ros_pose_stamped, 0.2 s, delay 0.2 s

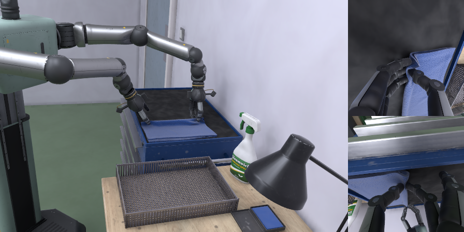R 489 329 94, 33 40 -85, -71 70 5, 1, tips 0 -13 145, 23 78 145, 0 6 147, -23 89 140. L 668 507 94, 17 -17 -97, 67 -70 24, 3, tips 0 13 145, 23 2 145, 0 -7 146, -23 -1 145. Camera 1201 -774 725, -42 81 -42, 87 49 8
right_pose: {position: {x: 0.4894, y: 0.3289, z: 0.0940}, orientation: {x: -0.365, y: 0.890, z: 0.129, w: 0.240}}
right_gripper: {position: 0.0011}
right_thumb: {thumb_x: 0.0000, thumb_y: -0.0128, thumb_z: 0.1452}
right_index: {index_x: 0.0230, index_y: 0.0780, index_z: 0.1452}
right_middle: {middle_x: 0.0000, middle_y: 0.0060, middle_z: 0.1472}
right_ring: {ring_x: -0.0230, ring_y: 0.0886, ring_z: 0.1403}
left_pose: {position: {x: 0.6679, y: 0.5069, z: 0.0940}, orientation: {x: 0.922, y: 0.369, z: 0.048, w: 0.111}}
left_gripper: {position: 0.0029}
left_thumb: {thumb_x: 0.0000, thumb_y: 0.0135, thumb_z: 0.1446}
left_index: {index_x: 0.0230, index_y: 0.0023, index_z: 0.1449}
left_middle: {middle_x: 0.0000, middle_y: -0.0071, middle_z: 0.1463}
left_ring: {ring_x: -0.0230, ring_y: -0.0011, ring_z: 0.1452}

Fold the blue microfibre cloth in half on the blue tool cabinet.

right_pose: {position: {x: 0.4895, y: 0.3288, z: 0.0943}, orientation: {x: -0.365, y: 0.890, z: 0.129, w: 0.239}}
right_gripper: {position: 0.0122}
right_thumb: {thumb_x: 0.0000, thumb_y: -0.0182, thumb_z: 0.1450}
right_index: {index_x: 0.0230, index_y: 0.0955, index_z: 0.1345}
right_middle: {middle_x: 0.0000, middle_y: 0.0154, middle_z: 0.1461}
right_ring: {ring_x: -0.0230, ring_y: 0.0967, ring_z: 0.1343}
left_pose: {position: {x: 0.6680, y: 0.5067, z: 0.0940}, orientation: {x: 0.922, y: 0.369, z: 0.048, w: 0.111}}
left_gripper: {position: 0.0148}
left_thumb: {thumb_x: 0.0000, thumb_y: 0.0185, thumb_z: 0.1446}
left_index: {index_x: 0.0230, index_y: -0.0143, index_z: 0.1467}
left_middle: {middle_x: 0.0000, middle_y: -0.0165, middle_z: 0.1465}
left_ring: {ring_x: -0.0230, ring_y: -0.0165, ring_z: 0.1463}
